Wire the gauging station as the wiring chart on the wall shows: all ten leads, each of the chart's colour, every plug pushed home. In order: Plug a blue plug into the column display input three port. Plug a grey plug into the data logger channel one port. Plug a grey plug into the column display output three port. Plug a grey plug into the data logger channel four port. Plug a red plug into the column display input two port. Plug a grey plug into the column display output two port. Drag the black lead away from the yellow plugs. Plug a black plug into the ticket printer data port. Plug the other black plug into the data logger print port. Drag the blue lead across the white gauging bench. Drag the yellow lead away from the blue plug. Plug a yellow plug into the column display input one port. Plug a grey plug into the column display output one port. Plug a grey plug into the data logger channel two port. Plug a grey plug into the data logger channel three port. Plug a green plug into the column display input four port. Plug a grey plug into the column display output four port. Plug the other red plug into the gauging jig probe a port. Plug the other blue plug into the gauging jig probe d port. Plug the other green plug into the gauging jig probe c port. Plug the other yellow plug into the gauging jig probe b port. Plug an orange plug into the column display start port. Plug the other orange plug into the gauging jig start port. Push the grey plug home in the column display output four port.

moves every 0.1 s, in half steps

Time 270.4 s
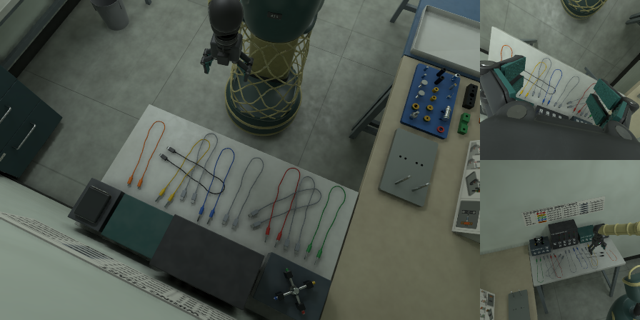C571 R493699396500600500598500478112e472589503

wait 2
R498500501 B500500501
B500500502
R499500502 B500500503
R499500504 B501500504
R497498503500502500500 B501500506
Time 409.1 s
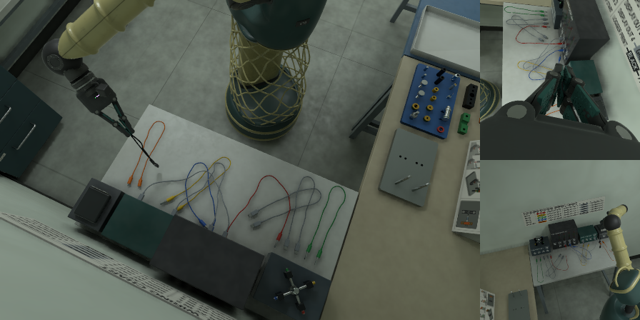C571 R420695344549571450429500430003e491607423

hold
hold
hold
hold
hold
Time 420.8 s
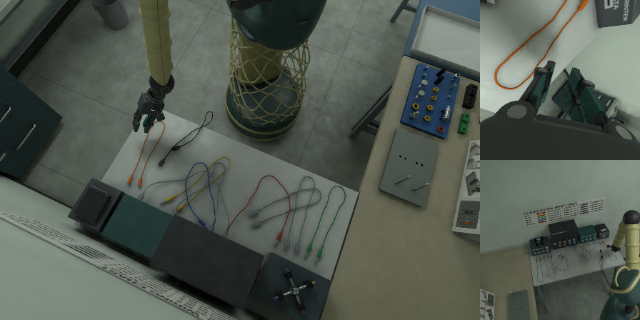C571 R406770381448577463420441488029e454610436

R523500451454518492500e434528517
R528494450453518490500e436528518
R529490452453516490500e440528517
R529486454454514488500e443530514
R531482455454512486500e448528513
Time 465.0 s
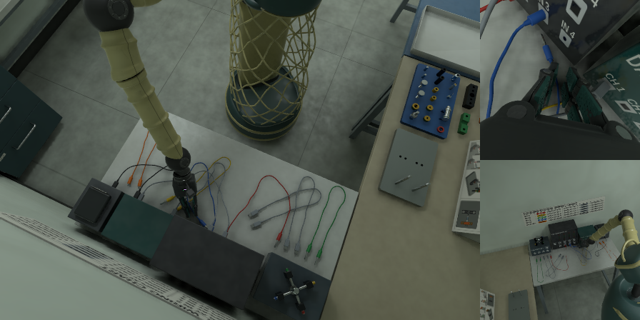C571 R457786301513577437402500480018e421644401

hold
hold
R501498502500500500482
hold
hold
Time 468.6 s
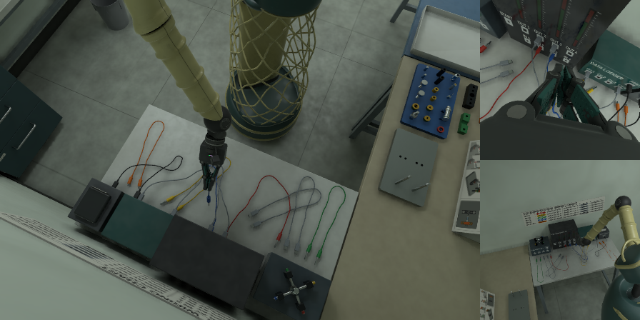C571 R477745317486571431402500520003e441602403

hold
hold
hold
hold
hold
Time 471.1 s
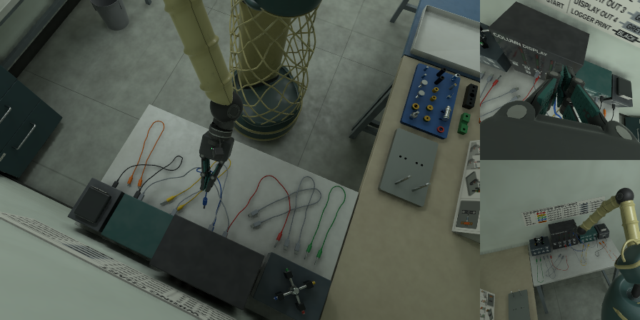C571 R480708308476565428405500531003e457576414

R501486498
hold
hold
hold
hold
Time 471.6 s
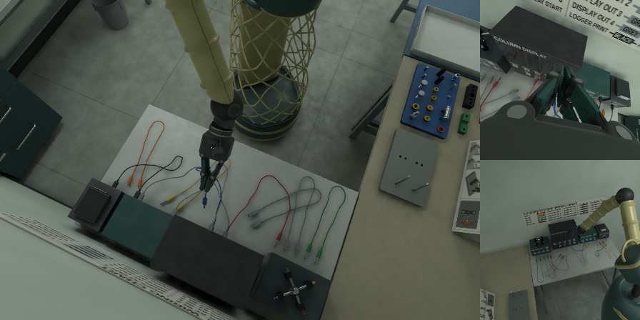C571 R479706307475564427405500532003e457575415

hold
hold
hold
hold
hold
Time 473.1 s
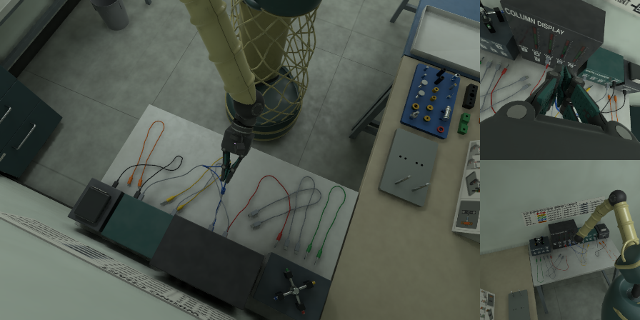C571 R495720318474569432407500536003e466580406

R544540534505502497500
R537544536
R531548535502502499500
R525552535e519532466
R523554534500502500500
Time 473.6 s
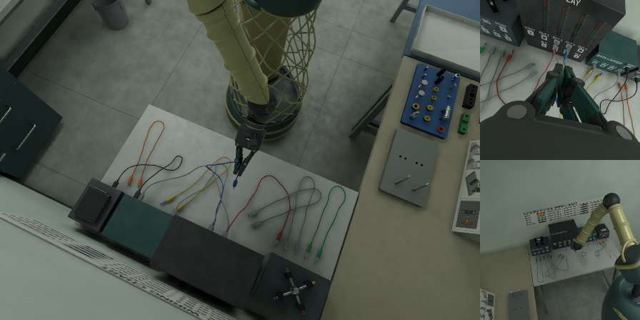C571 R504733328474571435407500538003e471586399

R521554536
R520554537500502500500
R520552537
R520552537e521542471
R521552536
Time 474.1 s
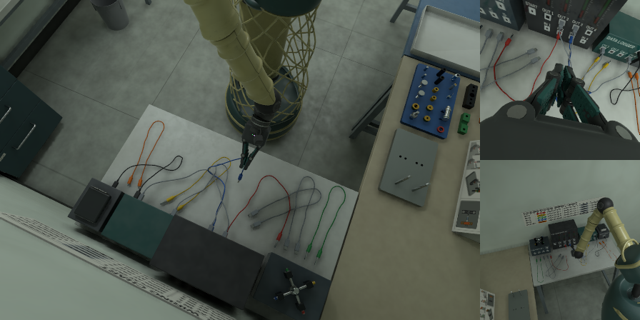C571 R509747337472571435408500539003e476598390

R522554538500502500500
R522554538e487568469
R520556537e478574470
R517554539e483570474
R519548541e476574476
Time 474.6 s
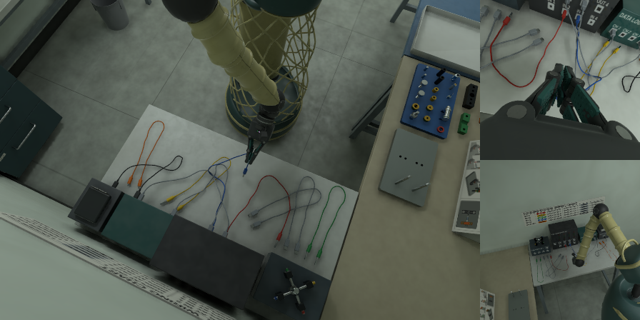C571 R514762347472571435408500540003e475615382

R521542542500500500500
R519540539e504554480
R516540536e494560486
R513540531e478566489
R509538524
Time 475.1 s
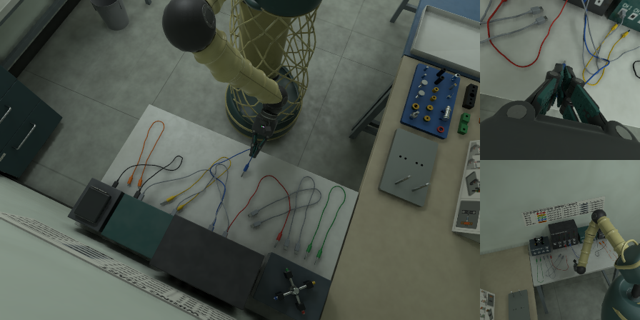C571 R519773357471571435408500540003e473631377

R507534519
R509532517e490548493
R508528515e470556497
R503524511
R501520509
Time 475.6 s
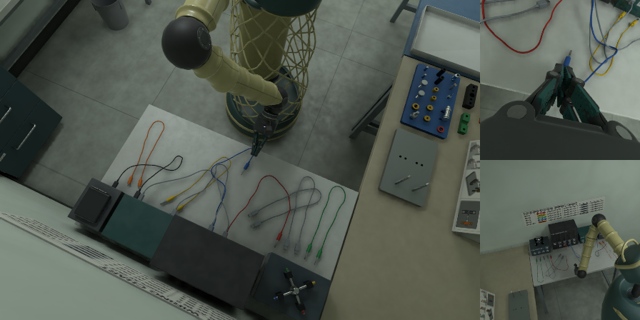C571 R520782361471571435408500540003e470644375

R504518507
R506514506
R503508505
hold
R499500502
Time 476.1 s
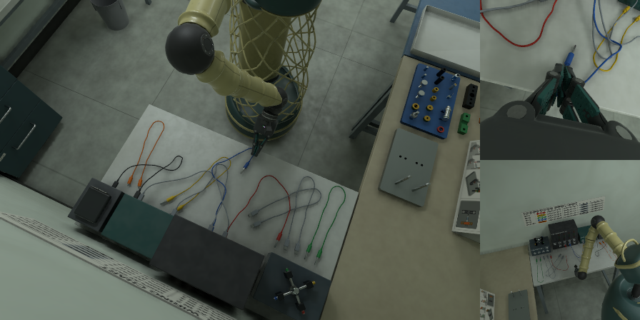C571 R521785363472571435408500540003e471647374

hold
R502500501500502500514
R502500501500502500511
R500500500500500500500
hold
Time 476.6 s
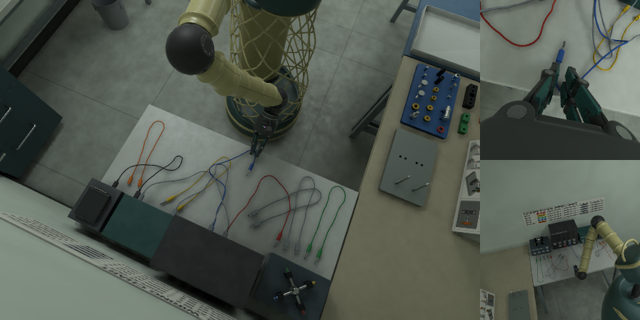C571 R521785363471571435409500541014e472647374

R499496502
R501484502
R503470505
R502458507
R498450508
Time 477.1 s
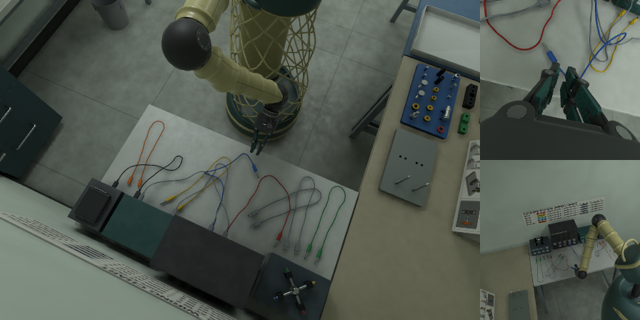C571 R521779363472571435408500540014e469643375

R482450505500506500500
R470458501500510500500
R477476501500508500500
hold
R501498498
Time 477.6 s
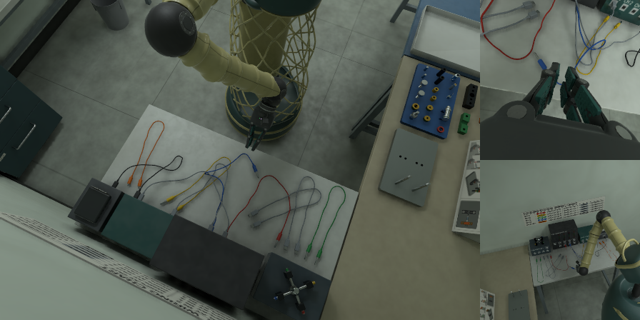C571 R516771364469571437411500545014e462636379

hold
hold
hold
hold
R500500500
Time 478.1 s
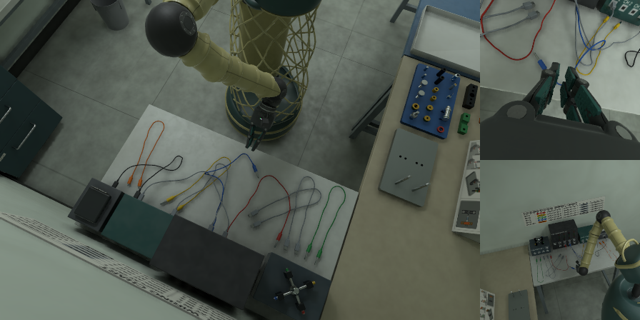C571 R516771364469571437411500545014e462636379

hold
R499500502
hold
hold
R468494496500510500500
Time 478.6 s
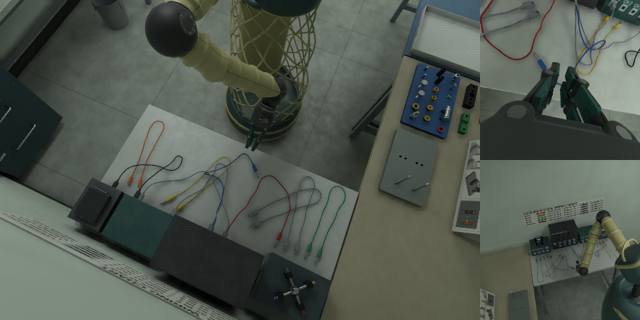C571 R516771364469571437411500545014e462636379

R435488493500520500500
R421488492500524500500e443486529
R422490495500524500500
R431490494499522502500
R435488495499520502500
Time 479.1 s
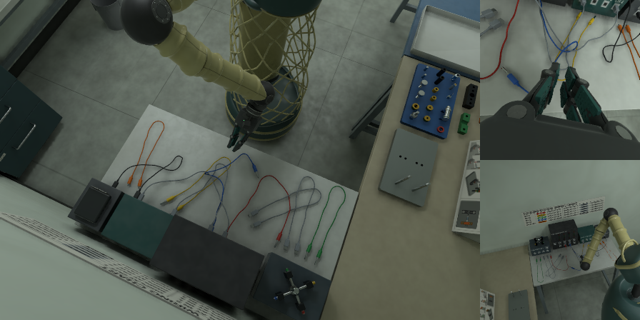C571 R497768362457571444421500562014e447634386

R441492495499518502500
R447496494500518500500
R459506490500514500500
R471514487499510502500
R482522484499508502500
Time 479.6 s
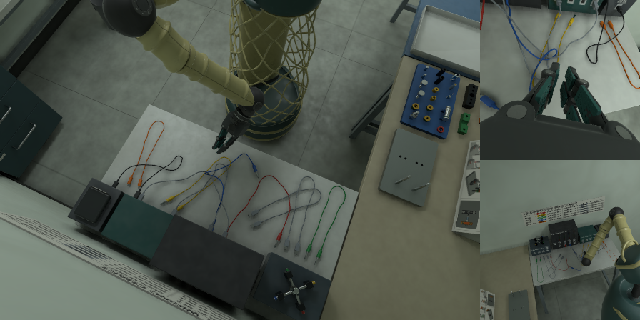C571 R484769359449571451431500572014e438634391

R489526482500506500500
R493524483500504500500
R494522486500504500500
R493518488
R497514491500502500500
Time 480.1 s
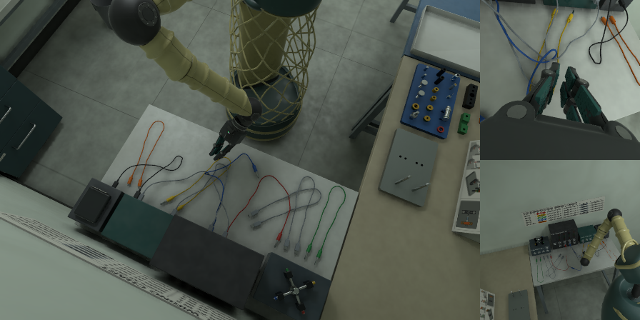C571 R482775355447571453434500575014e440639389

R497508495
hold
hold
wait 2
R502498501
R504498501
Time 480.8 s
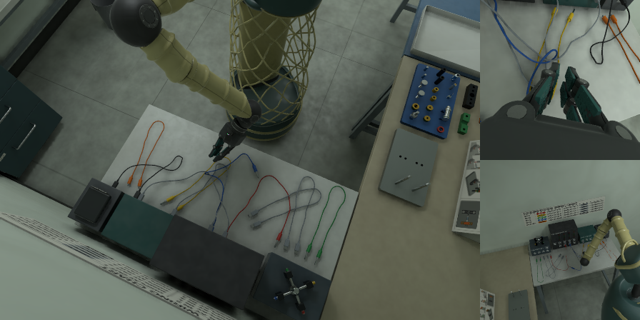C571 R481776354447571453434500575014e440639388

hold
hold
hold
R502508501
R502516501
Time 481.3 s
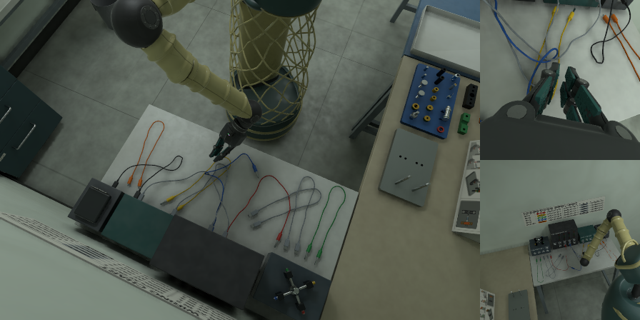C571 R482778354447571454434500575014e441640388

R502524501
R502526501
R501526502
R501520502
R501516502e511508493
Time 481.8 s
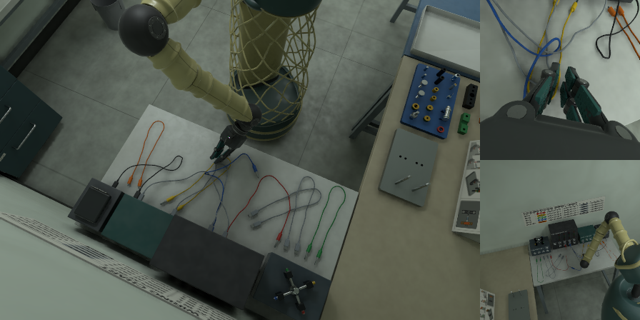C571 R482784354447571454434500575014e444645386

R502512501
R502510501
R501510502
hold
hold
hold
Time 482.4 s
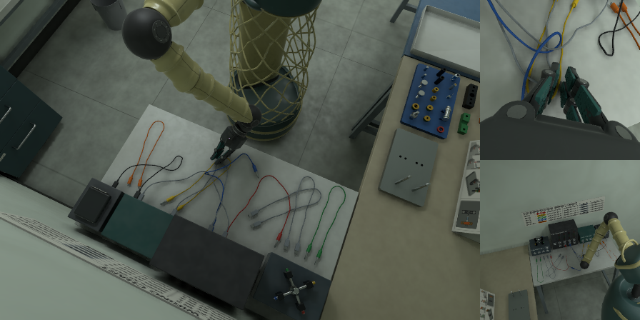C571 R482786355447571453434500575014e445646384

R502500501500500500493
R502500501500500500493
R502500501500500500493
R500498500500500500495
hold
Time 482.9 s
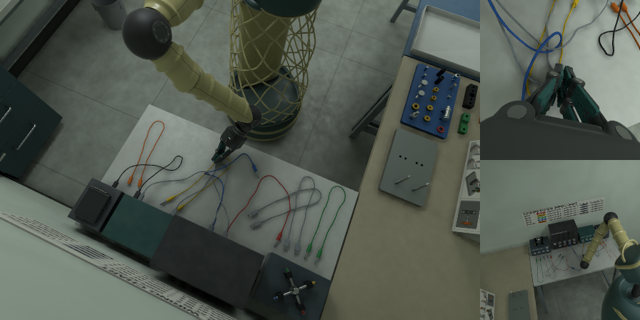C571 R482786354447571453434500575003e445646384

hold
hold
hold
R495496511500494500500
R487492521500488500500
R479492529498484501500
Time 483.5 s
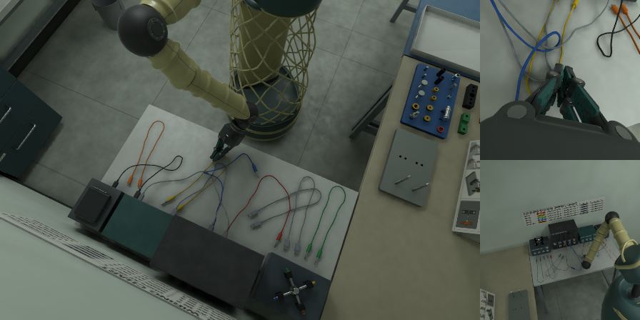C571 R480785357450571450430500571003e443645386

R475494534498482501500e447506530
R475496534498480501500e431518542
R473498534497478503500
R473500534497478503500
R475498534497480503500
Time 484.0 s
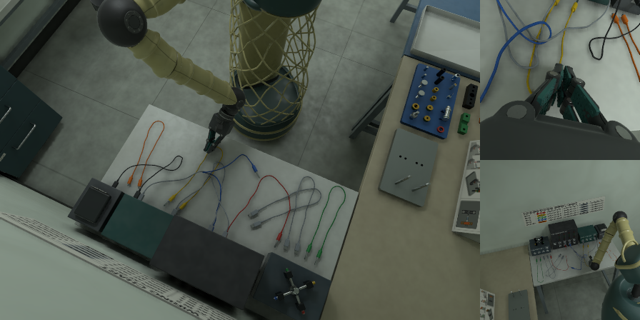C571 R473785366459568440418500557003e429647394

R481498536497480503500
R486498538496480501500
R494498540496484501500
R501498538498488501500
R506498535498488501500e475520520
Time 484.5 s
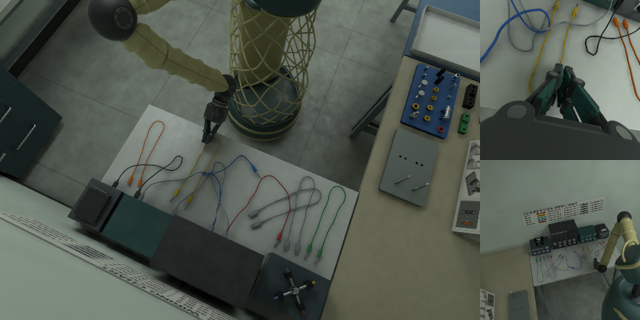C571 R471784376468566432410500543003e422648400

R508500534498490501500e462532530
R507500531498492501500
R506500527498492501500
R508498521499492502500
R508498521500494500500
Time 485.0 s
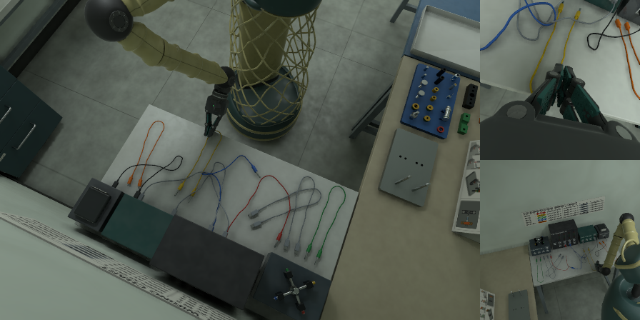C571 R472784383472565429407500536003e417653403

hold
hold
R500500500
hold
hold
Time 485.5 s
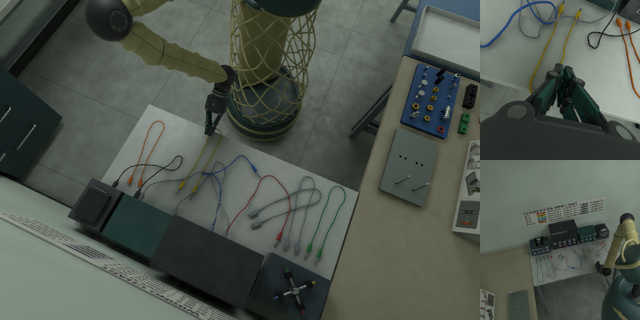C571 R472784384473565429407500536003e416653404

R507500512498498501500
R511500524495494503500
R512500529495494503500
R513500527495494503500
R512500529494494500500
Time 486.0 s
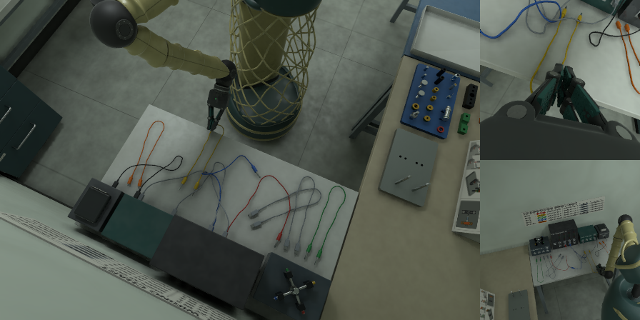C571 R475785391475561425405500531003e419657402

R512500529494496500500
R511500526496496501500
R510500522497496503500
R509498519498496501500e502518499
R507498517498496501500
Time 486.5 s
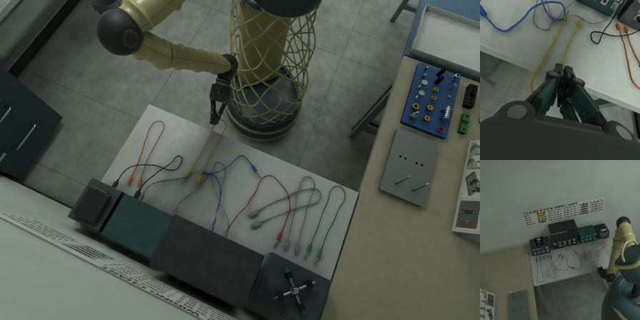C571 R477785397477558422404500528003e421662400

R505498510e493514508
hold
hold
hold
R504500514496496499500
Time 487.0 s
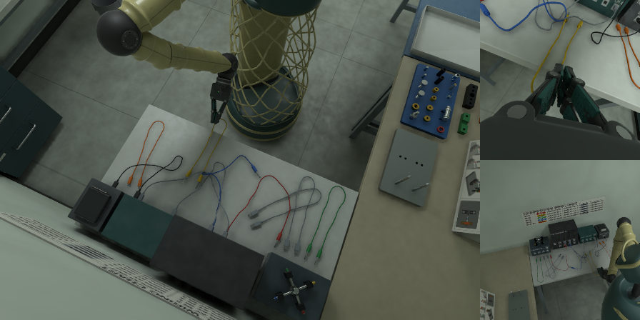C571 R478784398478557421404500527003e420664401

R510502528494490500500e494530506
R514502538493488502500e482542518
R512500541491486501500e475546526
R514500544491484501500e477544527
R516504543491484501500e480546525
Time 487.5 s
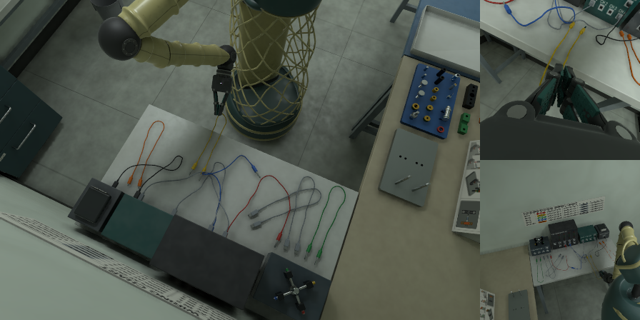C571 R481785408487552415401500515003e416674405

R513502540492486500500e485540523
R512502535494488500500e495532511
R512502531494490500500e498528506
R511502526496490501500e500526506
R508502521496492501500e495522511
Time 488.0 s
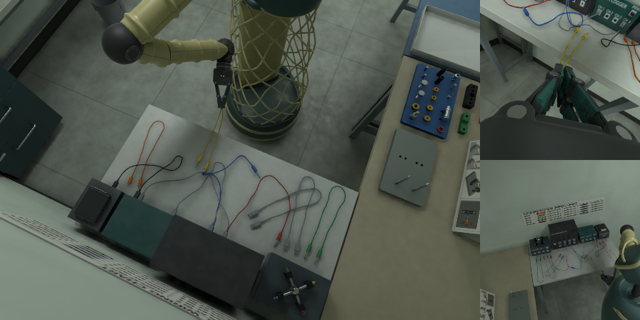C571 R484786417495547412400500505003e414683408

R507500517496494501500e492518512
R503500511
hold
hold
hold
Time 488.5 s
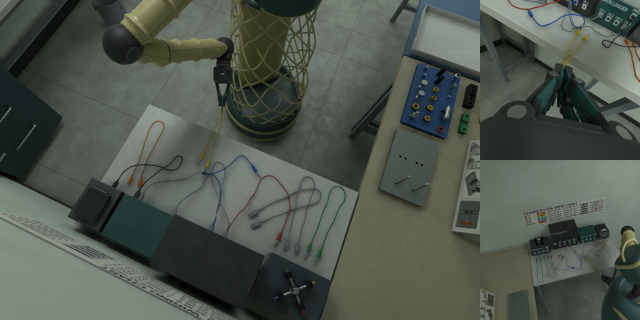C571 R485786418497545411400500503003e413686410

R500498500500500500526
hold
R502500501
hold
R500498500
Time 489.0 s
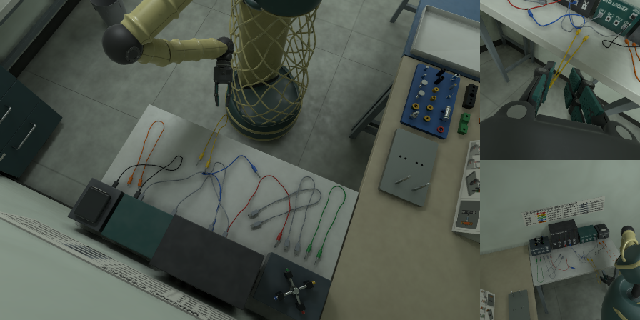C571 R485786418497545411400500503029e413686410

R497486495
R495474488
R494464479
R494462477
R496474486
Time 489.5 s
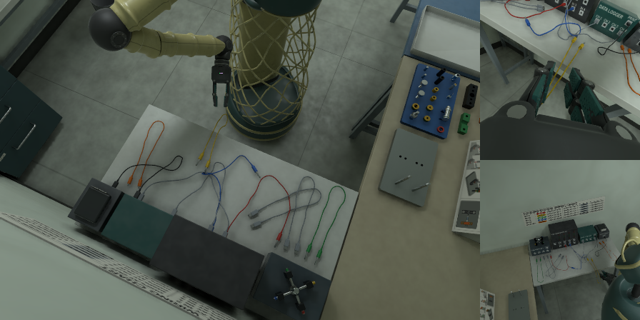C571 R483778414497545411400500504029e406677415

R499490496
hold
hold
hold
R495490475498504501500
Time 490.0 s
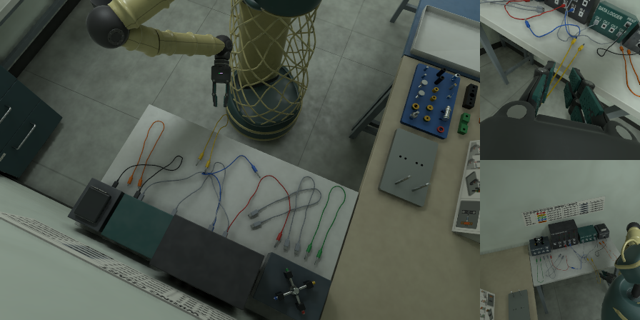C571 R483778413497545411400500504029e405676417

R490484445496508501500
R488486423496512501500
R490494417496514501500
R489498413496516501500
R490498415495516503500
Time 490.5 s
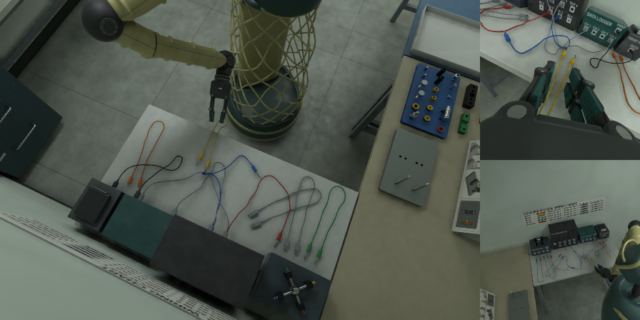C571 R480776392485541410401500516029e403671418

R490498422495514503500
R489498426496512501500
R490498430496512501500
R493498435496512501500
R493500439496510501500
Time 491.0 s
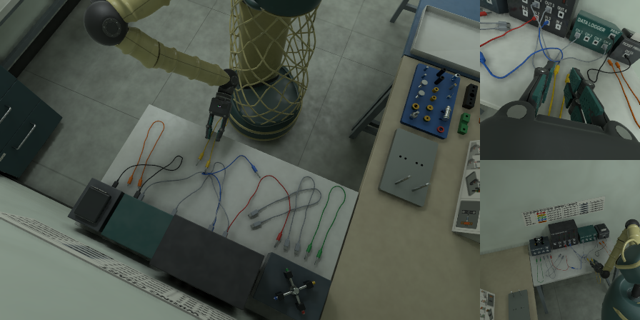C571 R477775372475537411404500527029e407669413

R495498442496510501500
R492500450496510501500
R491500453498508501500
R489504459498506501500
R492506464
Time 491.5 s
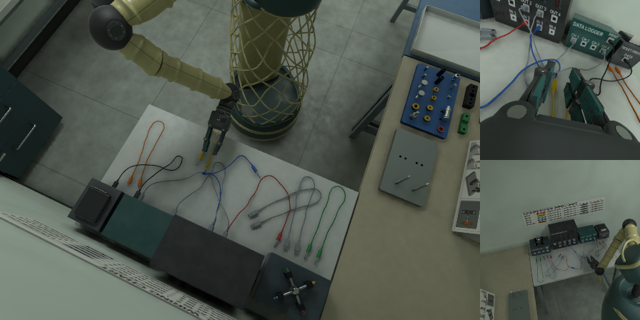C571 R475776359468534412406500534029e411668409

R492510470500502500500
R491510474
R491510481
R493508483
R497504491
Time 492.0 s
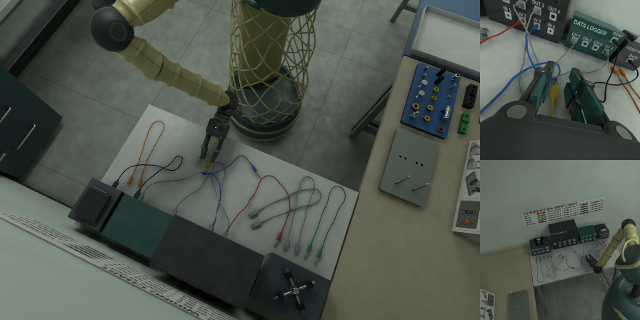C571 R472779353467534412406500535029e412668408

hold
hold
R500508500
R500520500
R501524498
R501520498
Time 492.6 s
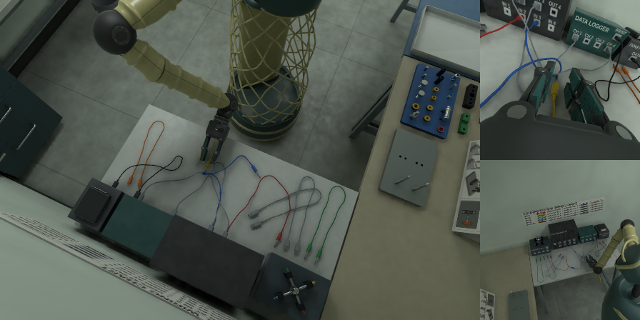C571 R472782352467534412406500535029e414670406

R500516500
R500512500
R501510498
R501510498
hold
